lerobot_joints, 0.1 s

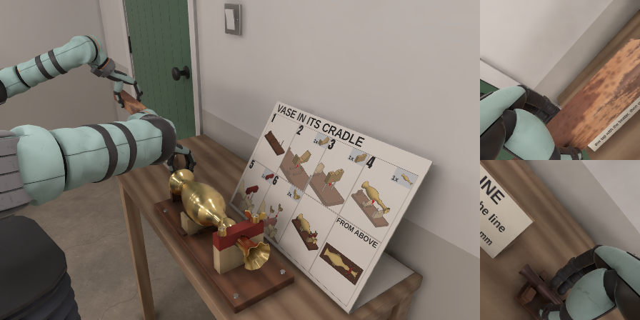R joints 91 7 -82 56 72 -88 116, 603 83 23, 0 0 -100, 97 -23 0, 22, tips 13 22 105, 18 57 105, 3 57 106. L joints 58 67 -26 95 95 -90 45, 597 321 193, 0 0 -100, -97 23 0, 31, tips 12 -19 104, 16 -62 105, 3 -63 105. Torso joints 205. Base. Camera 37 -696 522, 66 62 -44, 68 -73 0
{"right_j1.pos": 91.3, "right_j2.pos": 7.3, "right_j3.pos": -82.5, "right_j4.pos": 56.2, "right_j5.pos": 72.2, "right_j6.pos": -88.1, "right_j7.pos": 116.3, "right_grip.pos": 27, "right_thumb_x.pos": 12.7, "right_thumb_y.pos": 22.1, "right_thumb_z.pos": 104.6, "right_index_x.pos": 17.6, "right_index_y.pos": 56.6, "right_index_z.pos": 105.4, "right_middle_x.pos": 3.5, "right_middle_y.pos": 57.0, "right_middle_z.pos": 105.7, "left_j1.pos": 58.0, "left_j2.pos": 67.3, "left_j3.pos": -25.7, "left_j4.pos": 94.9, "left_j5.pos": 94.6, "left_j6.pos": -90.1, "left_j7.pos": 45.2, "left_grip.pos": 39, "left_thumb_x.pos": 12.0, "left_thumb_y.pos": -18.6, "left_thumb_z.pos": 104.3, "left_index_x.pos": 16.4, "left_index_y.pos": -61.9, "left_index_z.pos": 105.0, "left_middle_x.pos": 3.4, "left_middle_y.pos": -62.5, "left_middle_z.pos": 104.9, "t1.pos": 205.0, "forward.pos": 0.0, "left.pos": 0.0, "turn_left.pos": 0.0}

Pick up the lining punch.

{"right_j1.pos": 91.3, "right_j2.pos": 7.4, "right_j3.pos": -82.4, "right_j4.pos": 56.3, "right_j5.pos": 72.3, "right_j6.pos": -88.1, "right_j7.pos": 116.4, "right_grip.pos": 25, "right_thumb_x.pos": 12.8, "right_thumb_y.pos": 25.1, "right_thumb_z.pos": 104.6, "right_index_x.pos": 17.6, "right_index_y.pos": 54.1, "right_index_z.pos": 105.4, "right_middle_x.pos": 3.5, "right_middle_y.pos": 54.1, "right_middle_z.pos": 105.8, "left_j1.pos": 58.1, "left_j2.pos": 67.4, "left_j3.pos": -25.7, "left_j4.pos": 94.9, "left_j5.pos": 94.7, "left_j6.pos": -90.2, "left_j7.pos": 45.3, "left_grip.pos": 21, "left_thumb_x.pos": 14.2, "left_thumb_y.pos": -46.5, "left_thumb_z.pos": 94.4, "left_index_x.pos": 16.4, "left_index_y.pos": -41.9, "left_index_z.pos": 99.1, "left_middle_x.pos": 3.3, "left_middle_y.pos": -52.1, "left_middle_z.pos": 101.9, "t1.pos": 205.1, "forward.pos": -0.1, "left.pos": -0.3, "turn_left.pos": 0.0}
